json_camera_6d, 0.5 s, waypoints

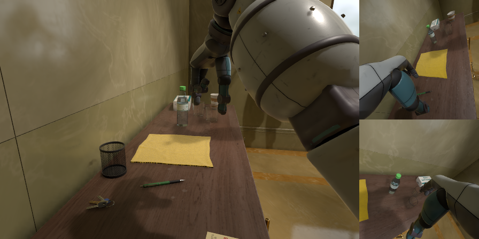R 259 -286 1076, 0 96 28, -57 -23 79, 119, tips 21 -14 152, 30 130 154, 6 130 155. L 73 -45 568, 0 96 28, 50 24 -83, 59, tips 22 -3 153, 22 -109 155, 8 -55 93. Camera 387, 0 -96 -28
{"right": {"position": [0.259, -0.286, 1.076], "rotation": [-0.820, 0.160, -0.550, -0.573, -0.234, 0.786], "gripper": 0.119, "thumb": [0.021, -0.014, 0.152], "index": [0.030, 0.130, 0.154], "middle": [0.006, 0.130, 0.155]}, "left": {"position": [0.073, -0.045, 0.568], "rotation": [0.868, -0.139, 0.477, 0.497, 0.242, -0.833], "gripper": 0.059, "thumb": [0.022, -0.003, 0.153], "index": [0.022, -0.109, 0.155], "middle": [0.008, -0.055, 0.093]}}

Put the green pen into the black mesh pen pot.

{"right": {"position": [0.259, -0.286, 1.076], "rotation": [-0.820, 0.161, -0.549, -0.572, -0.234, 0.786], "gripper": 0.119, "thumb": [0.021, -0.014, 0.152], "index": [0.030, 0.130, 0.154], "middle": [0.006, 0.130, 0.155]}, "left": {"position": [0.015, 0.006, 0.591], "rotation": [0.917, -0.110, 0.384, 0.400, 0.264, -0.878], "gripper": 0.030, "thumb": [0.024, -0.023, 0.135], "index": [0.025, -0.088, 0.135], "middle": [0.008, -0.055, 0.093]}}
